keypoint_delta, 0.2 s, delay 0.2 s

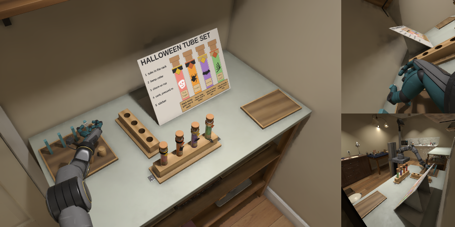R -329 859 729, -55 11 83, 83 6 55, 19, tips 14 17 91, 14 62 92, 5 36 62. Base. Camera 960, 0 74 67, 100 0 0

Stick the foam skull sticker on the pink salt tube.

R499503500497500498505500503t500501500i500500500m500500500 B500500500
